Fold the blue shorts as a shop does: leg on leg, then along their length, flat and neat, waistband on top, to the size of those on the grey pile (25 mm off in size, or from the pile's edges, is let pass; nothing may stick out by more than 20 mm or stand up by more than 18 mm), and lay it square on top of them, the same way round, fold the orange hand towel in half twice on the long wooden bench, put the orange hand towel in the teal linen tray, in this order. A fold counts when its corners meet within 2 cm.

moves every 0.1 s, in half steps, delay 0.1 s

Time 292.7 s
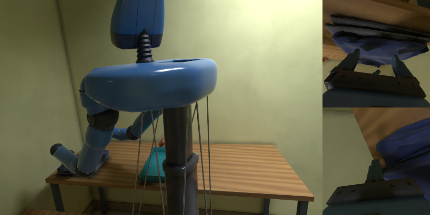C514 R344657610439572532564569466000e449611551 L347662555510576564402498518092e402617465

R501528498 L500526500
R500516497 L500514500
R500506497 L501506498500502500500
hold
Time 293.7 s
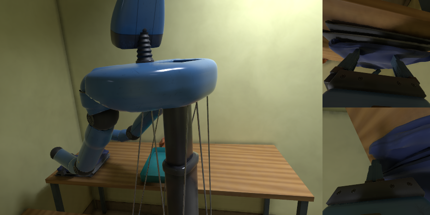C514 R344664610439572533563570466000e449611551 L347667556513576564402500520092e400616467

R506520502 L499504502498500499500
R506516502
R504510501
hold
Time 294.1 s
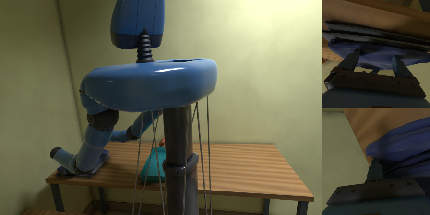C514 R345667610439572533563570466000e449611551 L347668556513576563402501520092e400615467

hold
hold
R500500503
R502500504
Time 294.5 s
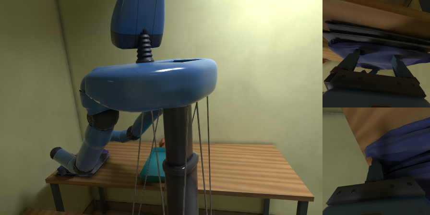C514 R346668610439572533563570466000e450611551 L347668556513577563402501520092e400615467

R504498508501500498500
R503498512
R502498517
R505500519
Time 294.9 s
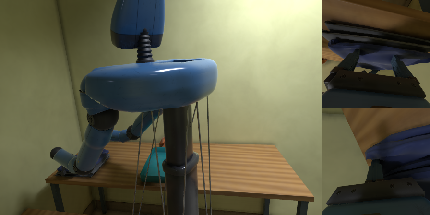C514 R346668612439572533564569466000e449611552 L347668556513577563402501520092e400615467

R505500519
R505500519
R505498519
R507500521
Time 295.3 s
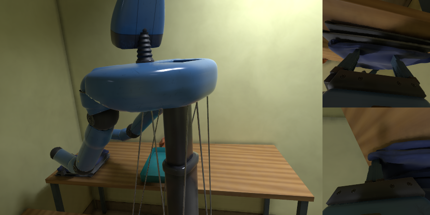C514 R347668617439572533564569466000e449609554 L347668556513577563402501520092e400615467

R506500522
R504500521
R504500518
R504500518
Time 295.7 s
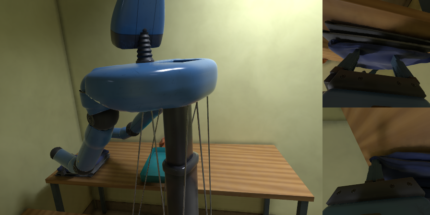C514 R348668621439572533564569466000e448607557 L347668556513577563402501520092e400615467

R505502519
R505502519
R502500517
R502500514
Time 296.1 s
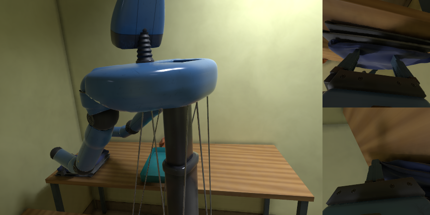C514 R349668625439572533564569466000e447604560 L347668556513577563402501520092e400615467

R501502511
hold
R500498503
R502500501
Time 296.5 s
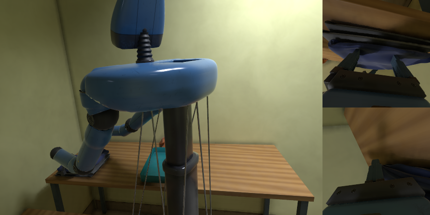C514 R349668627439572533564569466000e446602562 L347668556513577563402501520092e400615467

hold
hold
R502500504 L500502500
R504498508
R508498516 L498502499
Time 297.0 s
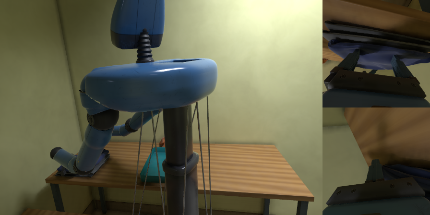C514 R350668628439572533564569466000e446602562 L347668556513577563402501520092e400615467

R513496523 L498500499500500503500
R520488516 L497496498
R527480508 L498492496500498503500
R527474501 L499486494503498502500
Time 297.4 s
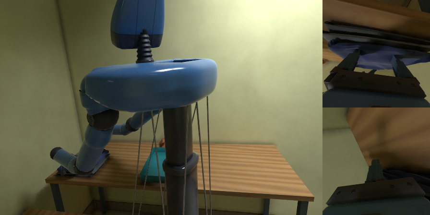C514 R352667631439572533564569466000e448602564 L347668556513577563402500520092e400615467

R522464497499500502500 L501480496503498502500
R518462494 L499478494
R515464494 L499480494502498501500
R513466490498498496500 L501486493503498502500
